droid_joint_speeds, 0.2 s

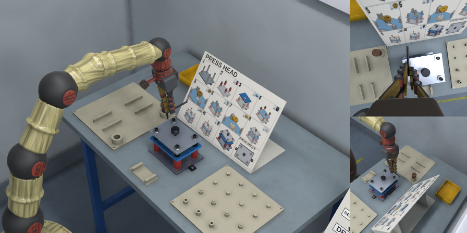R joints 5 17 12 76 -3 67 16, 691 -65 172, 14 -5 -99, -33 -94 1, 5. Torso joints 49. Base. Camera -514 -1050 1470, 59 47 -65, 62 -79 -1

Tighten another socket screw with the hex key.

[0.09, 0.05, 0.00, -0.07, 0.27, -0.12, -1.65, 1.00, 0.000, 0.000, 0.000, 0.00]
